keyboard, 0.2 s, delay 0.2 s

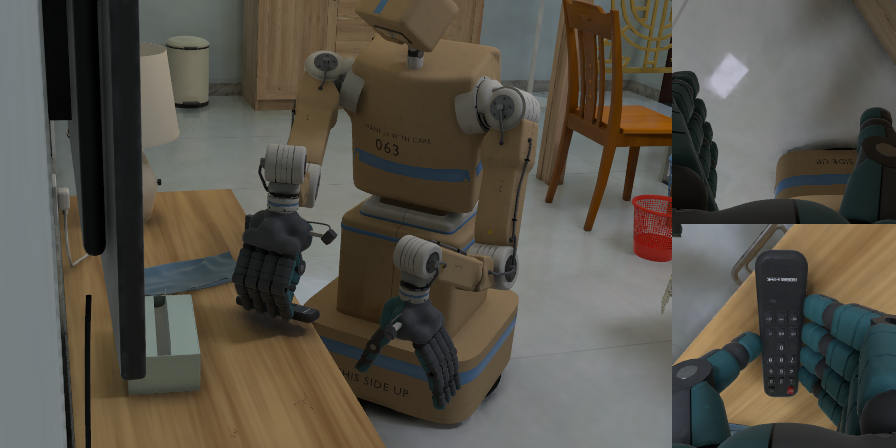R -71 758 1549, -3 99 -11, -46 -11 -88, 39, tips 0 -36 180, 43 29 183, 14 29 183, -14 29 183, -43 29 183. L 198 935 1587, 0 100 1, -89 0 46, 156, tips 0 97 180, 43 -93 183, 14 -93 183, -14 -93 183, -43 -93 183. Camera 1268, 2 36 93, 100 -6 0

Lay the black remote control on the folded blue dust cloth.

R> r1 x15 L> r2
